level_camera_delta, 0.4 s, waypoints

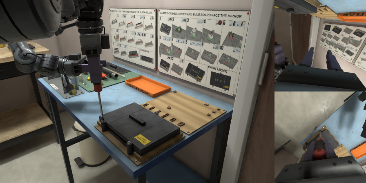R -124 198 552, 0 100 -1, -13 1 99, 32. L -141 223 732, 99 0 -11, 11 0 99, 44. Base. Camera 385, -1 41 91, 100 3 0

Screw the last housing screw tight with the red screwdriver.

R500503502501602500469 L500500500500500500500 B500500500
